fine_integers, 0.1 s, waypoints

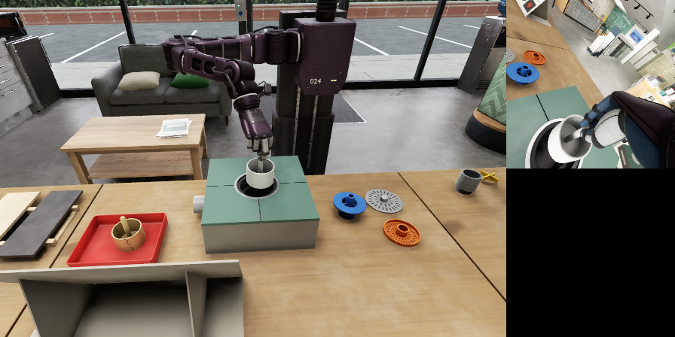R 442 -248 201, 0 0 -100, 93 37 0, 3, tips 13 31 104, 20 43 105, 5 48 105, -8 36 47, -18 35 42. Base. Camera 1027 -313 567, -82 6 -57, 8 100 -1
44188,-24810,20077,17551,26019,18,258,1289,3056,10404,2018,4342,10515,503,4804,10480,-820,3642,4658,-1833,3513,4231,0,0,0

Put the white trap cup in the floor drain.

43273,-25730,19761,17563,26009,-37,87,1370,4013,10077,1906,3992,10385,471,4004,10076,-827,3658,4632,-1775,3423,4313,-12,57,4
